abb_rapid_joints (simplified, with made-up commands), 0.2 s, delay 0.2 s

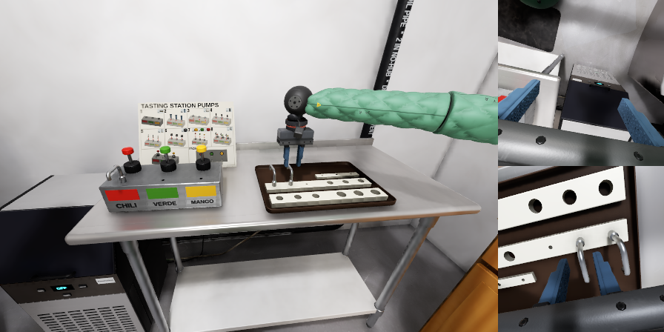R joints 111 48 -101 105 -74 92 -124, 745 -225 1038, -4 0 -100, 0 100 0, 34. L joints 18 113 6 121 122 -98 31, 485 515 1201, 0 0 -100, 0 100 0, 110. Torso joints 556. Base. Head -6 27. Camera 150 -7 1344, 88 -9 -46, -10 -99 0
T_ROB_R: MoveAbsJ [110.9,48.0,-101.5,105.4,-74.0,91.6,-124.0], v10, fine, tool0;
T_ROB_R: g_MoveTo 33.6;
T_ROB_L: MoveAbsJ [18.1,113.0,5.7,121.2,121.6,-98.1,31.0], v10, fine, tool0;
T_ROB_L: g_MoveTo 110.0;
Set_torso [555.5];
Set_base [0.0,0.0,0.0];
Set_head [-6.0,27.1];

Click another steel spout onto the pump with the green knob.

T_ROB_R: MoveAbsJ [109.2,48.3,-101.9,106.1,-75.7,90.2,-123.6], v80, fine, tool0;
T_ROB_R: g_MoveTo 34.1;
Set_base [-0.1,0.2,0.0];
Set_head [-5.9,27.0];
